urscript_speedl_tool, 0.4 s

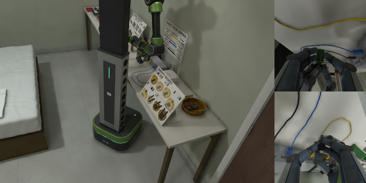R 138 1098 1905, -5 91 42, -89 -23 40, 10, tips 0 -13 144, 12 14 146, -12 13 146. L 134 1129 1925, 8 83 -55, 99 -1 13, 14, tips 0 16 144, 12 -15 146, -12 -14 146. Base. Camera 1208, 5 62 78, 100 -8 0

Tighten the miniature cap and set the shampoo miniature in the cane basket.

speedl(in_tool([0.005, 0.002, 0.002, 0.01, 0.00, 2.23]), a=5) # right
rq_move(255) # right
set_thumb([0.000, 0.000, 0.000]) # right
set_index([0.000, 0.000, 0.000]) # right
set_middle([0.000, 0.000, 0.000]) # right
speedl(in_tool([0.000, 0.000, 0.000, 0.00, 0.00, 0.00]), a=5) # left
rq_move(255) # left
set_thumb([0.000, 0.000, 0.000]) # left
set_index([0.000, 0.000, 0.000]) # left
set_middle([0.000, 0.000, 0.000]) # left
set_base([0.000, 0.000, 0.000])
